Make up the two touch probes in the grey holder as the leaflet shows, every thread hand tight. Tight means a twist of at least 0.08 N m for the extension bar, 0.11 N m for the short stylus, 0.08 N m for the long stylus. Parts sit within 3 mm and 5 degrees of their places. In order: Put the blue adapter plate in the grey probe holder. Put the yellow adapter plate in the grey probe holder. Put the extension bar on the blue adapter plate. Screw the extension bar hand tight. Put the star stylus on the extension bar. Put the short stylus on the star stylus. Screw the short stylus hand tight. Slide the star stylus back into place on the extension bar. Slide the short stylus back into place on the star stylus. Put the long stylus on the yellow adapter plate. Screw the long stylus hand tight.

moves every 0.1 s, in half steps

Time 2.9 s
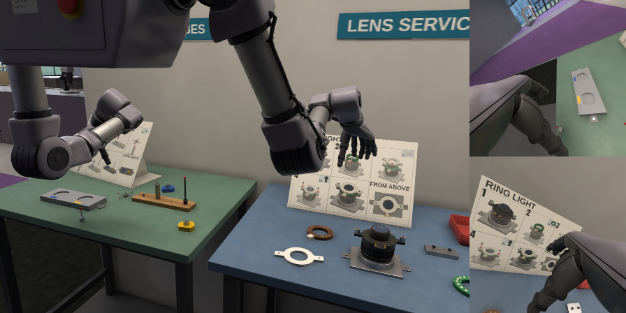C516 R591571493500600507571495571096t515488623i526605624m505606625r484606622l460602603e531543405 L381580500500600509600500507096t515512623i526395624m505394625r484394622l460398603e394553420

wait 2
Lr501511501l500502501
Lr504542494l505524507
Lr505562467l511553495
Lr503549448l512559467
Lr501520459l507536454
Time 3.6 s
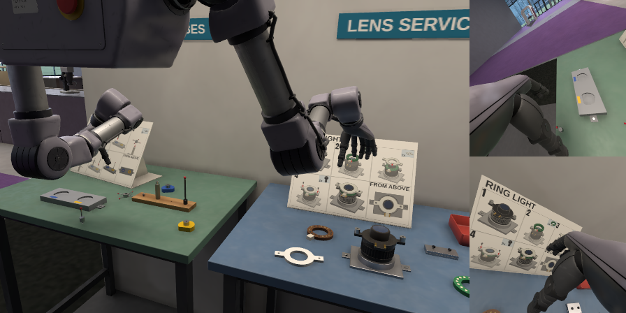C516 R591571493500600507571495571096t515488623i526605624m505606625r484606622l460602603e531543405 L381580500500600509600500507096t515512623i526395624m505394625r489458589l472454596e394553420

Lr500503481l501509467
Lr500501493l499498486
Lr500500495l500499494
B499501495
B495503482
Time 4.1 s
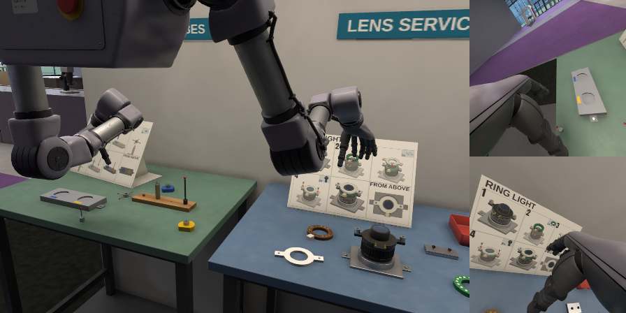C516 R591571493500600507571495570096t515488623i526605624m505606625r484606622l460602603e531543404 L381580500500600509600500507096t515512623i526395624m505394625r489460567l473462561e394553420

B490506464
B485509448
B482511438
B481512434
B482512433
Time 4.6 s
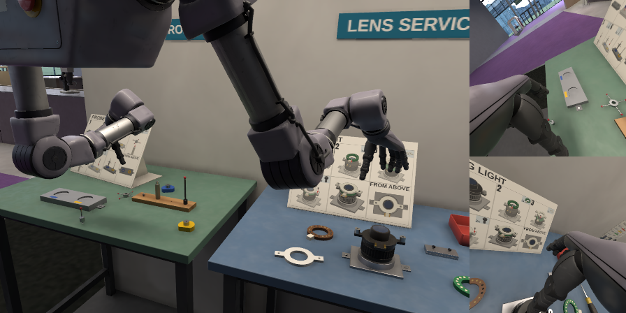C516 R599571458501600507583495556096t515488623i526605624m505606625r484606622l460602603e524543382 L395580504501600509599500488096t515512623i526395624m505394625r489460566l473463560e392553423

B483510439
B486508451
B491506467
B496503485
hold
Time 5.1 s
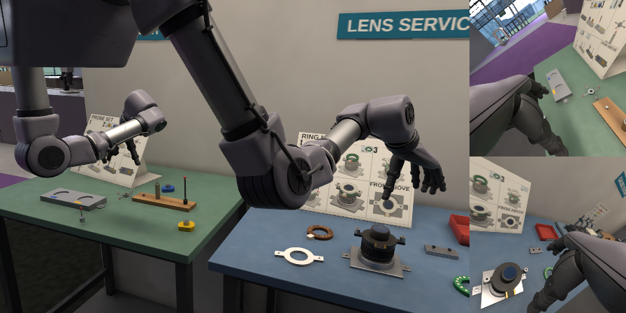C516 R601572428502600507590495543096t515488623i526605624m505606625r484606622l460602603e515543365 L406580505503600509596500473096t515512623i526395624m505394625r489460566l473463560e391553425

hold
hold
hold
hold
L504494508500506500500t500497501i500503501m500503500
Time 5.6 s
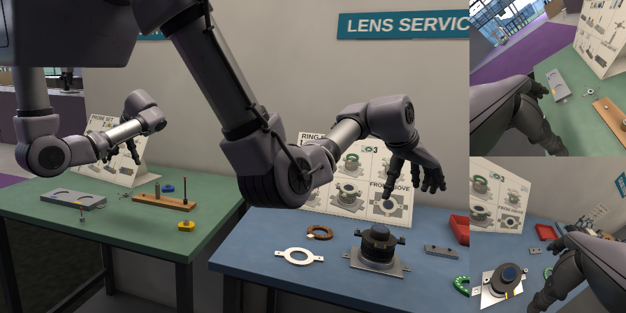C516 R601571428503600507590495543096t515488623i526605624m505606625r484606622l460602603e516543365 L406580505503600509596499473096t515512623i526395624m505394625r489460566l473463560e391553425

L506488516500514500500t500495501i500505501m500505500
L512492528504522500500m500505500
L516504536510530500500t500495501i500505500m500506500
L520516546520538500500t500494500i500505500m500507500
L522522552528544502500t500493500i499505500m500506500
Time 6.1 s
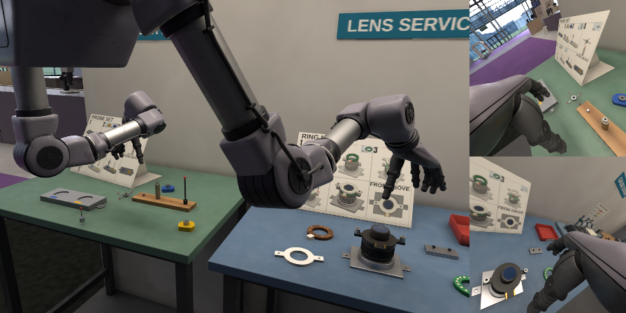C516 R601571428503600507590495543096t515488623i526605624m505606625r484606622l460602603e516543365 L410580513505599515588502453086t515504625i525403626m505403625r489460566l473463560e390553425

L526530558534550504500t500492500i499507500m500507500
L530536562538554508500t500491500i499508500m500506500
L530542566530556512500t500490500i499510500m500508500
L534546570522560514500t500489500i499510500m500509500
L534548576516562518500t500489500i499511500m500510500
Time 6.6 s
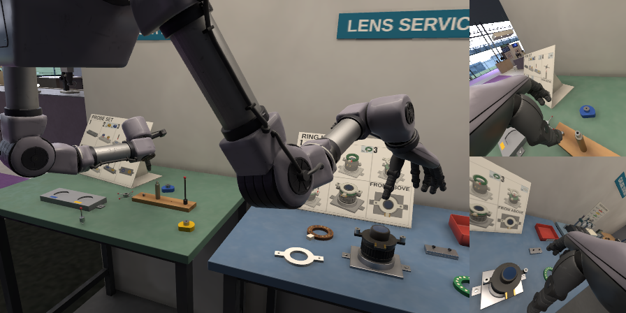C516 R601571428502600507590495543096t515488623i526605624m505606625r484606622l460602603e516543365 L418590531509593536555525420059t515490624i524417626m505414625r489460566l473463560e382553425

L534552578510562520500t500491500i500504500m500510500
L534554580498560520500t500491500i500504500m500511500
L532550576484556522500t500497500i499506500m500505500
L528548572470552522500t500497500m500505500
L528546568464548522500t500497500i499506500m500505500
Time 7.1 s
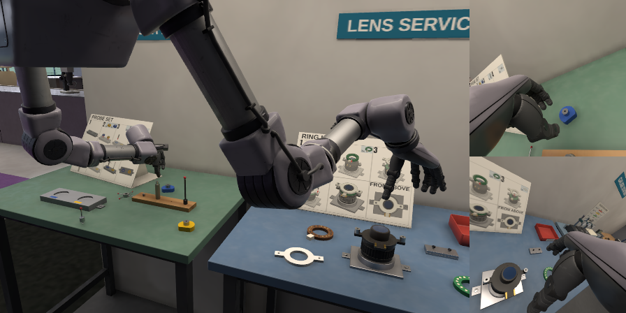C516 R601571428503600507590495543096t515488623i526605624m505606625r484606622l460602603e515543365 L427605552507598520498520402036t515479625i523427626m505428625r489460566l473463560e382552445

L526544560466544518500t500496500i500505500
L524542550472540514500t500497499i500503499m500502499
L518540540482532508500t501487497i499508498m500506498r500500498l500500498
L514536532490526504500t499500500i500501500m500500501r500500499l500499500
L508530520496516502500t500495499i500503500m500502500r500500499l500500499
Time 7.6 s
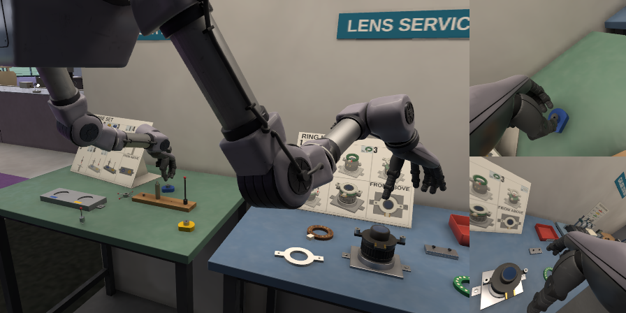C516 R601571428503600507590495543096t515488623i526605624m505606625r484606622l460602603e515543365 L432616563500600500467500406023t515471623i522434625m505433625r489460565l473462559e393545467

L504522510498508502500t499505501i500497501m500498501r500500501l500500501
L502512502500504500500
L500504500
Lm500499500
hold
hold
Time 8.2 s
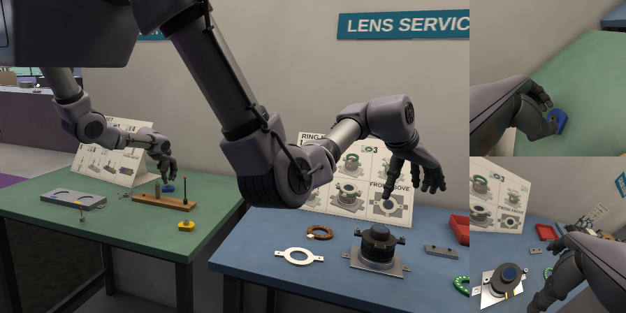C516 R601571428502600507590495543096t515488623i526605624m505606625r484606622l460602603e515543365 L432618563500600500465500406027t515475624i522432625m505432625r489460566l473462559e396544469

L498504502
L496510504
L496512504
L496510502
L498510502
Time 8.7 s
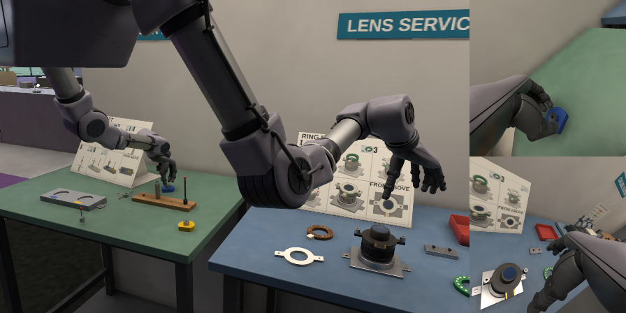C516 R601571428503600507590495543096t515488623i526605624m505606625r484606622l460602603e516543365 L431620564500600500465500406028t515475624i522432625m505432625r489460566l473462559e396543470

L498512500
L500512500
L500510500
L500508500
L500506500
